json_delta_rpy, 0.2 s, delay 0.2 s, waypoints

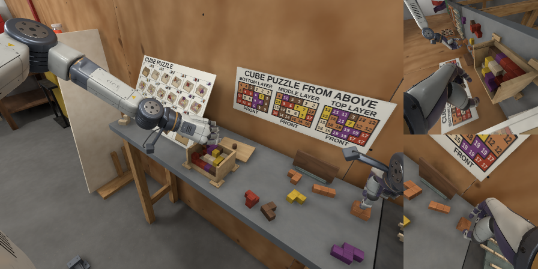R 731 -338 66, 0 0 -100, 100 2 0, 20, tips 15 23 124, 15 71 126, 6 44 74, -10 40 66, -21 39 60. L 637 107 115, 86 1 -51, 1 100 3, 29, tips 14 -17 124, 15 -77 126, 7 -44 74, -10 -40 66, -21 -39 59. Camera 198 -224 516, 62 53 -59, 65 -76 0

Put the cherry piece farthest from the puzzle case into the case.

{"right": {"position": {"x": -1.0, "y": 0.5, "z": -0.7}, "rotation": {"roll": -0.1, "pitch": -0.3, "yaw": 0.0}, "thumb": {"thumb_x": 0.1, "thumb_y": -0.1, "thumb_z": 0.0}, "index": {"index_x": -0.2, "index_y": 0.5, "index_z": -0.6}, "middle": {"middle_x": -0.1, "middle_y": -0.1, "middle_z": -0.4}, "ring": {"ring_x": 0.0, "ring_y": 0.0, "ring_z": 0.1}, "little": {"little_x": 0.2, "little_y": 0.0, "little_z": 0.1}}, "left": {"position": {"x": 0.0, "y": 0.5, "z": -0.2}, "grip": 0.31, "thumb": {"thumb_x": 0.2, "thumb_y": 0.7, "thumb_z": 0.0}, "index": {"index_x": 0.0, "index_y": -0.2, "index_z": 0.0}, "middle": {"middle_x": 0.0, "middle_y": 0.0, "middle_z": 0.1}, "ring": {"ring_x": -0.1, "ring_y": 0.0, "ring_z": -0.4}, "little": {"little_x": 0.6, "little_y": -0.3, "little_z": -0.1}}}
